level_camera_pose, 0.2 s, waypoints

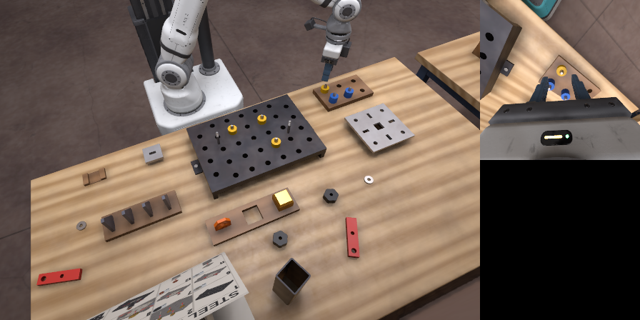R 258 641 764, -1 100 0, 40 0 92, 46. Base. Camera 1522, -4 83 55, 100 5 0
R564660441499600500540500592046 B500500500

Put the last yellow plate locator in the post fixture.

R566666441500600500538500593046
